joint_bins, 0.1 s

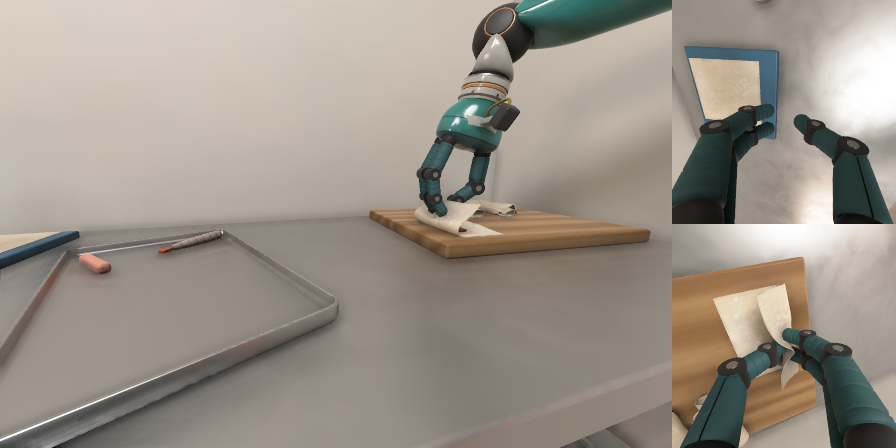R joints 121 93 -95 104 115 -70 -45, 506 -302 903, 6 26 -96, 21 94 27, 0, tips 0 -4 145, 12 6 147, -12 8 146. L joints 115 92 -79 113 97 -81 48, 507 308 935, 19 0 -98, -98 1 -19, 21, tips 0 20 145, 12 -19 146, -12 -18 147. Torso joints 381. Base. Head -18 12. Camera 184 -29 958, 93 -30 -21, -31 -95 0

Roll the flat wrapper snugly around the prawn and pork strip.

130 124 128 128 124 123 131 0 128 128 128 128 128 128 128 128 128 128 128 128 128 128 128 128 44 128 128 128 128 128 128 128 128 128 128 128 128 128 128 128
